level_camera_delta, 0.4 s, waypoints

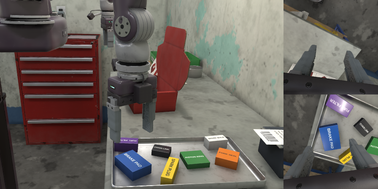R -14 258 515, 1 100 0, 80 0 60, 77. L -159 177 1290, 1 100 1, -38 0 92, 60. Base. Camera 358, 1 32 95, 100 -3 0

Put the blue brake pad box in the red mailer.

R508549489500501500489 L500500500500500500500 B500500500
